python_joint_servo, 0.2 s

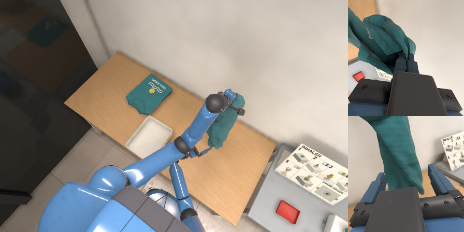R joints -51 15 89 -85 -78 75, 561 36 1199, 90 -43 -4, -43 -90 0, 94. L joints -19 67 93 -5 -114 92, 702 20 1532, 70 -16 -70, 68 -15 72, 7. Torso joints 845. Base. Camera 149 -31 2388, 34 24 -91, 57 -82 0
right.servo_j([-0.894, 0.261, 1.552, -1.478, -1.356, 1.316])
right.gripper.move(0.094)
left.servo_j([-0.330, 1.174, 1.617, -0.082, -1.993, 1.613])
left.gripper.move(0.007)
torso.move(0.845)
base.move(0.000, 0.000, 0.000)

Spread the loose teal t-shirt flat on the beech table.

right.servo_j([-0.917, 0.422, 1.312, -1.523, -1.515, 1.407])
left.servo_j([-0.329, 1.174, 1.618, -0.081, -1.995, 1.614])
left.gripper.move(0.006)
